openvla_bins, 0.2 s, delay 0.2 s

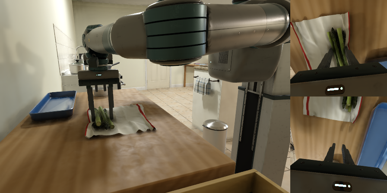R -218 -38 844, 2 97 25, -95 9 -28, 28. L -152 72 614, 2 97 24, -96 8 -25, 51. Base. Camera 235, -2 -97 -24

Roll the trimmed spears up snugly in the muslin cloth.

128 128 128 128 128 128 56 128 125 127 128 128 128 90 128 128 128
